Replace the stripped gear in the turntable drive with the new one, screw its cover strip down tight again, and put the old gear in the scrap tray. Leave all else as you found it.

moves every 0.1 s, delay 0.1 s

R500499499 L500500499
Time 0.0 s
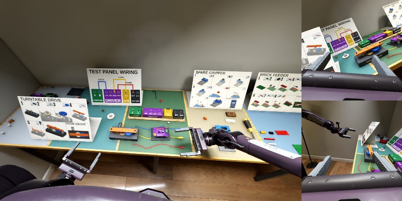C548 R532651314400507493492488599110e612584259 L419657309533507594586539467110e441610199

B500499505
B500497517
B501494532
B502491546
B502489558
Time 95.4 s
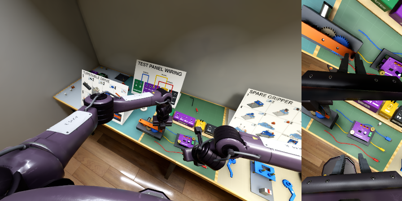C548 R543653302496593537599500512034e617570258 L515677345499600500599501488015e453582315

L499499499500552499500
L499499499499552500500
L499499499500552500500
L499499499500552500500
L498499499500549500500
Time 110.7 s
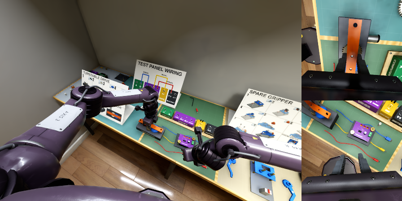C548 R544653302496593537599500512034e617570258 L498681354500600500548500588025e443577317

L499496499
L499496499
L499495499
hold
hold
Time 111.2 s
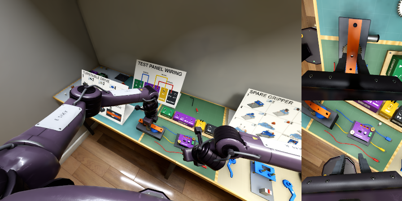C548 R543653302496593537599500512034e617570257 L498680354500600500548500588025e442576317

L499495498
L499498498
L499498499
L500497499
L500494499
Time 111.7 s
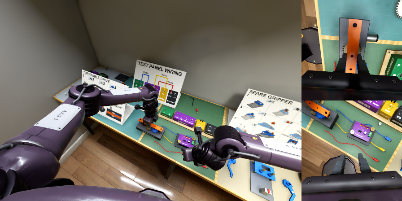C548 R544653302496593537599500512034e617570258 L498678354500600500548500588025e442576318

L499492498
L498494498
hold
hold
hold
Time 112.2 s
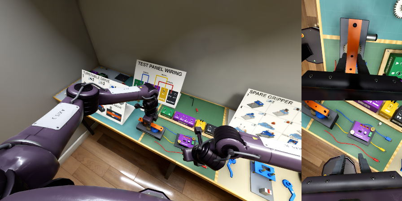C548 R544653302496593537599500512034e617570258 L498676354500600500548500588025e441575318

R493502508501499500500 L498489500501498500500
R485504517501497500500 L495477500501497500500
R476505527501496500500 L485468503500496500500
R470505536501495500500 L474464506499495500500
R467504541502495501500 L463465510499495500500
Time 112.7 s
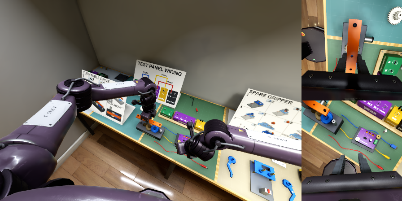C548 R536655312494592538599500516034e612572265 L493665356500600501543499590025e435571319

R466503542502495501500 L456471511499495500500e469479497
R465503542502495501500 L452477512500495500500e470476496
R466503542503495500500 L450482513500495500500e472478494
R467506542503495500500 L449487513500496500500e476483494
R468510541502495501500 L449490514500495500500e479489493
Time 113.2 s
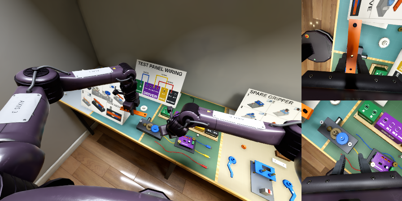C548 R518657336490591540597500526034e596575280 L468652363501600500534499594025e418558316

R472517536502495501500 L449493514500495500500e482492493
R478523529503495501500 L449496514500495501500e486497493
R487525517503496501500 L452499513500495501500e490501495
R495522507502497501500 L458502511500495500500e493503495
R500513501 L469505508501496500500e497504499
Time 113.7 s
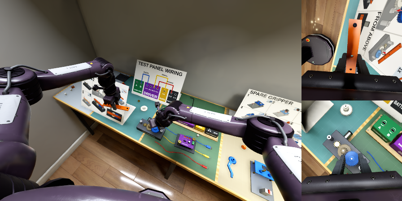C548 R506669352485590542594500534034e580580287 L441651371501600500525500597025e407555311

L479507505501497501500
L489505501
hold
L501499499500500500500
L501498499
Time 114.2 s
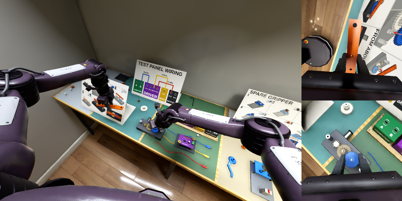C548 R505671352484589542594500535034e578581287 L432653374500600500522500598025e404556310

hold
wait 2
R501499498 L502498498
R502499497 L503498498
hold
hold
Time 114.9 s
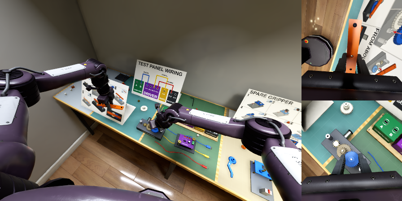C548 R506671352484589542594500535034e579581287 L433653374500600500522500598025e405556310

hold
R499506498
R499513498
R499515497
R499514497
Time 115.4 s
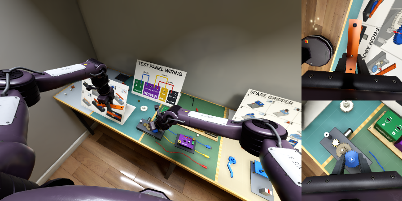C548 R505675352484589542594500535034e578582287 L433653374500600500522500598025e405556310

R500511498
R501507498501499500500
R501505498
R501504499
R500502499
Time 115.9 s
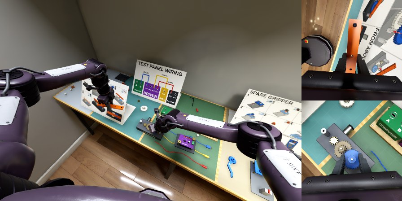C548 R505681351484589543593499536034e576585286 L433653374500600500522500598025e405556310

hold
hold
R501499499500500500466
hold
hold
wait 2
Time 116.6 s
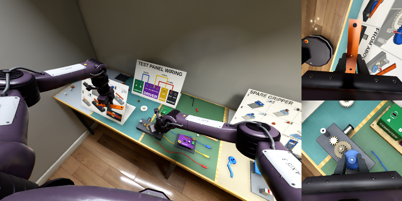C548 R505681351484589543593499536022e576585286 L433653374500600500522500598025e405556310

hold
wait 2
R500495498
R500492498
R500489498
R500487498
